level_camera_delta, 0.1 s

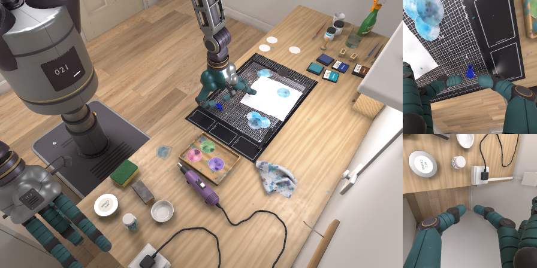R -349 772 219, 38 87 -32, 67 -50 -54, 21, tips 0 -26 232, 37 164 206, 0 23 234, -37 161 209. L 84 940 853, 8 100 4, -88 9 -46, 40, tips 0 35 208, 37 -161 210, 0 -32 210, -37 -161 210. Camera 976, 0 81 58, 100 0 0

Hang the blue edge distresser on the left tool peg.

R501500501500500500501t500501500i500500500m500500500r500505495 L502501501500500500501t500500500i500496496m500500500r500496496
